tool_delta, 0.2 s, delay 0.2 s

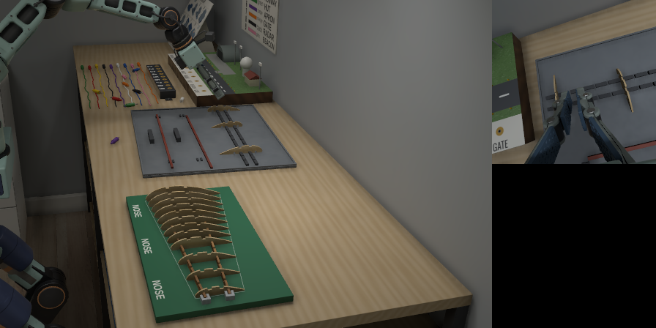R -71 597 1846, 55 83 13, 23 -1 -97, 11. Base. Camera 1537, 1 42 91, 100 -3 0

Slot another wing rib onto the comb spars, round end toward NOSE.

R498459527500502501500
